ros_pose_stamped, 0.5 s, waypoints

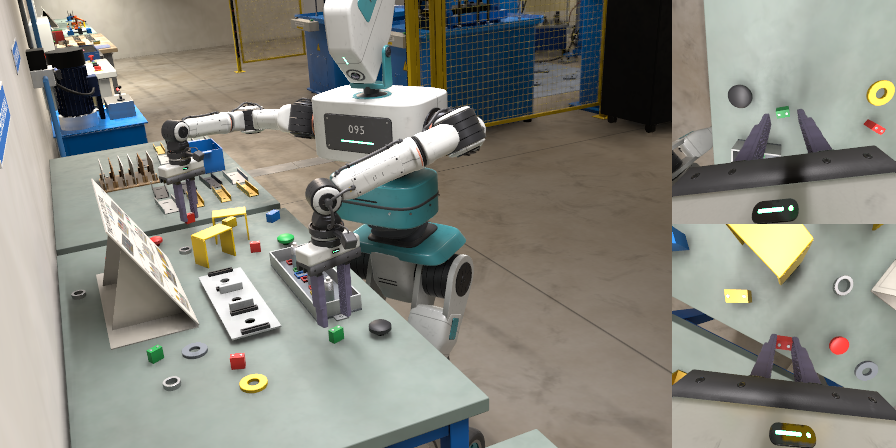R 259 -553 905, 1 0 -100, 99 -17 1, 27. L 554 197 913, 0 0 -100, 97 -26 0, 50. Base. Camera 1530 970 1606, -74 -57 -37, -58 81 -8
right_pose: {position: {x: 0.2590, y: -0.5535, z: 0.9052}, orientation: {x: 0.763, y: 0.646, z: 0.001, w: 0.002}}
right_gripper: {position: 0.0270}
left_pose: {position: {x: 0.5544, y: 0.1966, z: 0.9125}, orientation: {x: 0.793, y: 0.610, z: -0.001, w: 0.002}}
left_gripper: {position: 0.0502}
base: {forward: 0.0000, left: 0.0000, turn_left: 0.000}

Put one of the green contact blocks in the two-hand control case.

right_pose: {position: {x: 0.2669, y: -0.4716, z: 0.9708}, orientation: {x: 0.794, y: 0.609, z: -0.002, w: -0.001}}
right_gripper: {position: 0.0161}
left_pose: {position: {x: 0.5543, y: 0.1967, z: 0.9124}, orientation: {x: 0.793, y: 0.610, z: -0.001, w: 0.002}}
base: {forward: -0.0003, left: 0.0000, turn_left: 0.000}
